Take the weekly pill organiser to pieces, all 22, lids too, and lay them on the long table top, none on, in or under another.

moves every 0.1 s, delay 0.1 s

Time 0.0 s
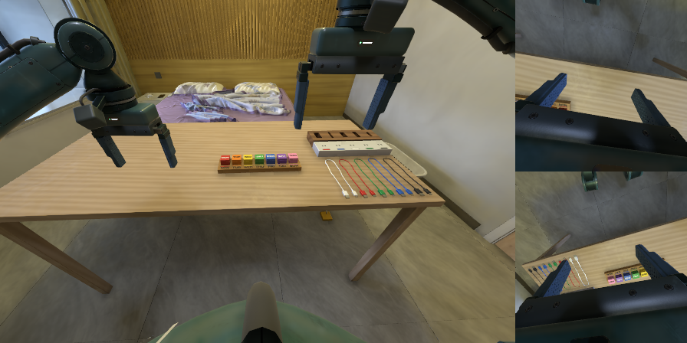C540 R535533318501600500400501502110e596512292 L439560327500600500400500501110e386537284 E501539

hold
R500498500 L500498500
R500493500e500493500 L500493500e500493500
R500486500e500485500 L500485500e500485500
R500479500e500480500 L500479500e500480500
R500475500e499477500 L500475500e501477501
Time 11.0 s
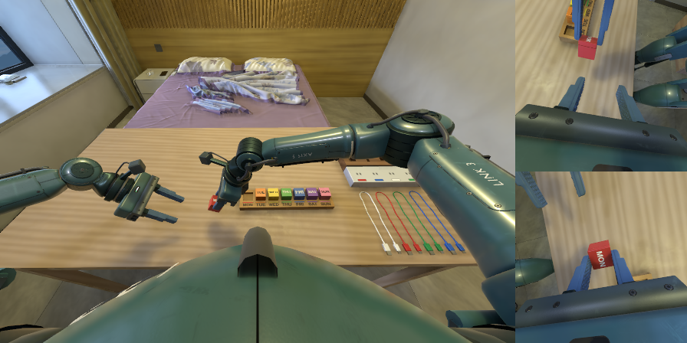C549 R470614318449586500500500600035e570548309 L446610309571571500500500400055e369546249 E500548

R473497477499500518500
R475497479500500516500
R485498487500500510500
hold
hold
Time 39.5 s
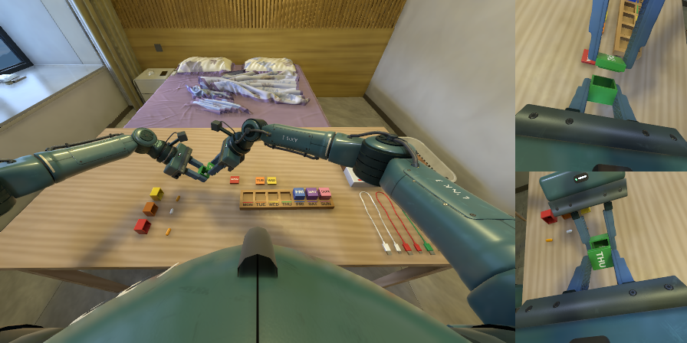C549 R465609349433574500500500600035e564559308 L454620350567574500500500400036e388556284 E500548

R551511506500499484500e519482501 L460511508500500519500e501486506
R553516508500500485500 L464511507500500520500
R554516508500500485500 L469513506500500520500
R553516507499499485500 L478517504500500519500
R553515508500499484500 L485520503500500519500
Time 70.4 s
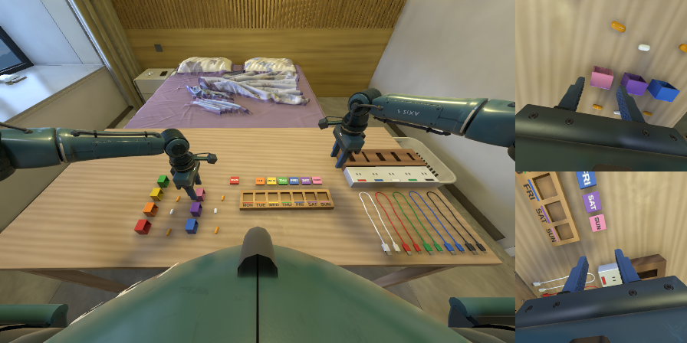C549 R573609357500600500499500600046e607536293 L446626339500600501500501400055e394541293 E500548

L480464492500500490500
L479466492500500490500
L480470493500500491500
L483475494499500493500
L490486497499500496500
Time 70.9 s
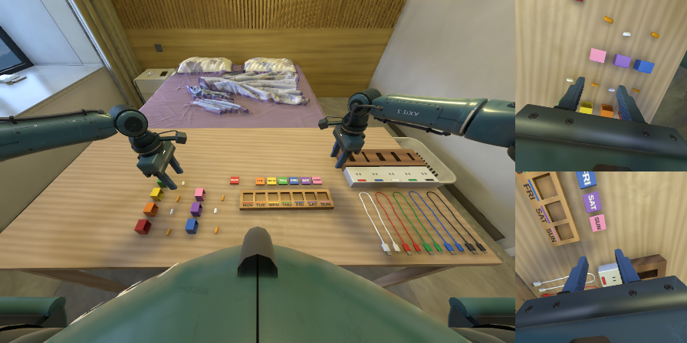C549 R573609357500600500499500600046e608536294 L436607335517599501500501400055e380537278 E500548

hold
hold
L500501500500500500500
hold
hold
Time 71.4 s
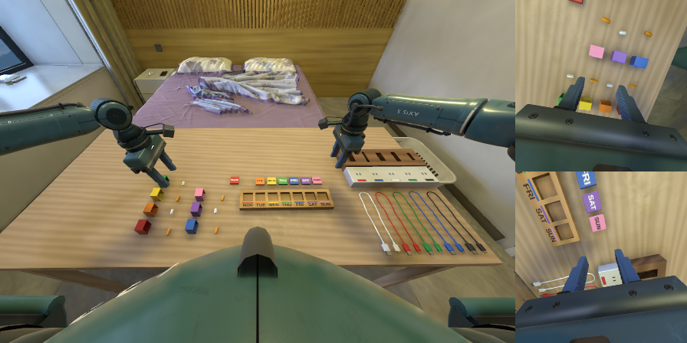C549 R573609357500600500499500600046e607536293 L433604334521598500500500400055e378536274 E500548

hold
hold
hold
hold
hold
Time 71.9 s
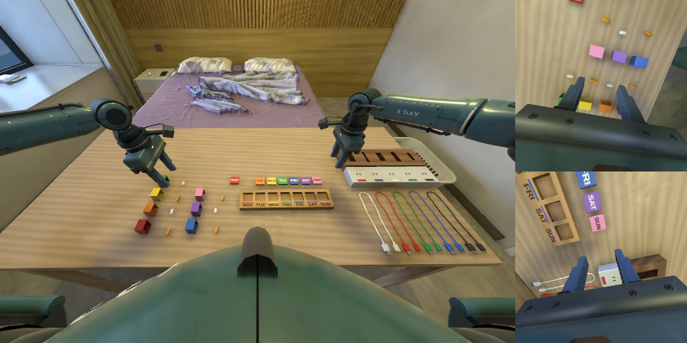C549 R573609357500600500499500600046e608536293 L433604334521598500500500400055e378536274 E500548

done
